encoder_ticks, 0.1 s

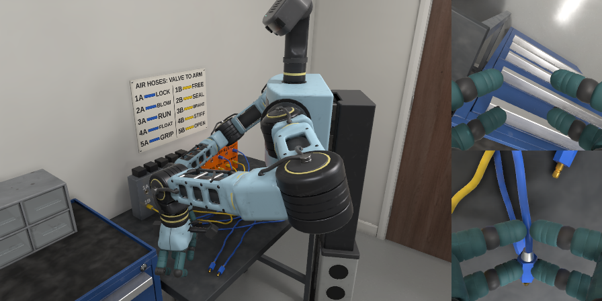R joints 49 13 -81 78 53 -85 -70, 414 -26 858, -6 -7 -100, -71 70 -1, 1, tips 19 -8 109, 19 10 109, -19 11 107, -19 -11 107. L joints 75 104 -91 136 81 -76 -56, 294 372 1030, 0 -1 -100, -1 100 -1, 33, tips 19 25 110, 19 -25 110, -19 -25 110, -19 25 109. Torso joints 831. Base. Camera 84 919 1549, 17 -91 -37, -99 -17 -2
2610,2201,1121,2940,2651,1076,1248,1,19,-8,109,19,10,109,-19,11,107,-19,-11,107,2896,3235,1008,3600,2967,1185,1406,33,19,25,110,19,-25,110,-19,-25,110,-19,25,109,831,0,0,2048

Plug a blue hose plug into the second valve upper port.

2621,2218,1133,2984,2659,1053,1261,0,19,5,98,19,-8,93,-19,-4,95,-19,3,95,2896,3235,1008,3599,2967,1186,1405,34,19,25,110,19,-25,110,-19,-25,110,-19,25,110,831,0,0,2048
